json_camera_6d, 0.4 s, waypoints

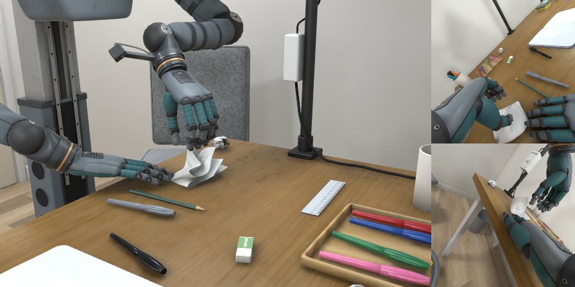R -185 117 918, 31 88 36, 91 -38 14, 29, tips 55 104 74, 27 143 97, 4 153 102, -18 145 97, -40 123 85. L -59 -5 875, 3 98 20, -60 -14 79, 42, tips 15 -18 125, 21 -75 125, 4 -75 125, -12 -76 122, -28 -78 110. Camera 1085, -2 -95 -30
{"right": {"position": [-0.185, 0.117, 0.918], "rotation": [-0.262, -0.281, 0.923, 0.913, -0.382, 0.143], "gripper": 0.029, "thumb": [0.055, 0.104, 0.074], "index": [0.027, 0.143, 0.097], "middle": [0.004, 0.153, 0.102], "ring": [-0.018, 0.145, 0.097], "little": [-0.040, 0.123, 0.085]}, "left": {"position": [-0.059, -0.005, 0.875], "rotation": [-0.803, 0.143, -0.578, -0.595, -0.144, 0.791], "gripper": 0.042, "thumb": [0.015, -0.018, 0.125], "index": [0.021, -0.075, 0.125], "middle": [0.004, -0.075, 0.125], "ring": [-0.012, -0.076, 0.122], "little": [-0.028, -0.078, 0.110]}}

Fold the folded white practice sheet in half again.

{"right": {"position": [-0.192, 0.129, 0.920], "rotation": [-0.261, -0.289, 0.921, 0.928, -0.339, 0.156], "gripper": 0.014, "thumb": [0.056, 0.104, 0.075], "index": [0.027, 0.143, 0.097], "middle": [0.003, 0.132, 0.119], "ring": [-0.018, 0.145, 0.097], "little": [-0.040, 0.123, 0.085]}, "left": {"position": [-0.059, 0.023, 0.884], "rotation": [-0.808, 0.143, -0.571, -0.587, -0.115, 0.801], "gripper": 0.042, "thumb": [0.015, -0.019, 0.124], "index": [0.021, -0.075, 0.125], "middle": [0.004, -0.075, 0.125], "ring": [-0.012, -0.076, 0.122], "little": [-0.028, -0.077, 0.110]}}
